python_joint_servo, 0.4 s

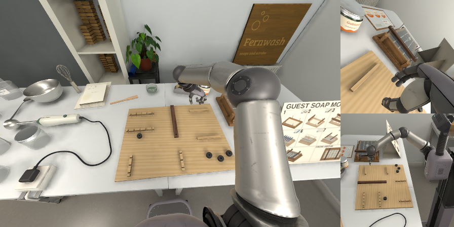R joints 128 10 28 72 117 84 -54, 571 -192 137, 0 0 -100, -3 -100 0, 34, tips 13 16 105, 20 62 106, 5 63 105, -8 34 55. Torso joints 843. Base. Head -6 49. Camera 129 -8 564, 66 -6 -75, -10 -100 0
arm.servo_j([2.232, 0.180, 0.480, 1.253, 2.034, 1.472, -0.949])
arm.gripper.move(0.034)
arm.move_thumb(0.013, 0.016, 0.105)
arm.move_index(0.020, 0.062, 0.106)
arm.move_middle(0.005, 0.063, 0.105)
arm.move_ring(-0.008, 0.034, 0.055)
torso.move(0.843)
base.move(0.000, 0.000, 0.000)
head.move(-0.098, 0.850)

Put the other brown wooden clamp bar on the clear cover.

arm.servo_j([2.234, 0.147, 0.503, 1.261, 2.050, 1.488, -0.919])
arm.move_thumb(0.012, 0.016, 0.105)
arm.move_ring(-0.008, 0.034, 0.054)
